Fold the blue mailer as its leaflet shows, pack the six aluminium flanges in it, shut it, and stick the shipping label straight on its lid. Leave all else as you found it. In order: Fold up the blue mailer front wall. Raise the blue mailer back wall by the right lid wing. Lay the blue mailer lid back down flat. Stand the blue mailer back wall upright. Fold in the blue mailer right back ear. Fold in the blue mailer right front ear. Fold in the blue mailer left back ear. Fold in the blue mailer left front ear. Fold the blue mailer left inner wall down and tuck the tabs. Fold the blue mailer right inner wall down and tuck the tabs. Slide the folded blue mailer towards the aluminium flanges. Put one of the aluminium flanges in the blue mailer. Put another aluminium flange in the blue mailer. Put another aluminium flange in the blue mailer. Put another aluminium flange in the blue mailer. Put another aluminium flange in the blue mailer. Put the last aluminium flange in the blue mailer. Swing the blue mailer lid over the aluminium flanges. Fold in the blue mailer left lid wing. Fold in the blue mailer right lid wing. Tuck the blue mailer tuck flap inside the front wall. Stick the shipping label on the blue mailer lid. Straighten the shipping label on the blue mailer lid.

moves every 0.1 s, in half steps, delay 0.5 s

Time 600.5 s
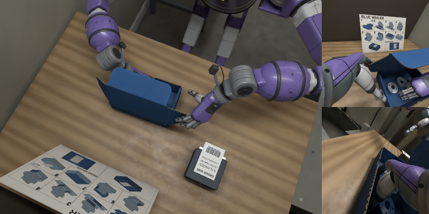C572 R486743350503600498591497459096t515487622i524605625m506606626r490540566e446697429 L524706318451580536538483591091t515506625i521400626m504400625r487400622e633668329

L480500512498496504500r501502500
Rm498502500 L486500508498498502500
Rt500503501 Lm500504500
Lr501503501
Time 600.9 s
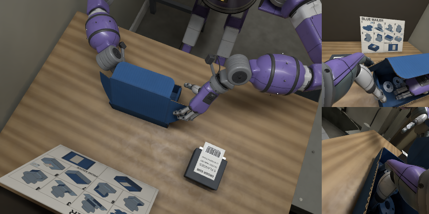C572 R486743349503600498591496459096t515487623i524605625m507606626r490540566e446697429 L521705324447579530534487593091t515506625i521400625m504399625r487399621e631669329

L496502502m501505501
hold
Lm501505501r500504501
hold
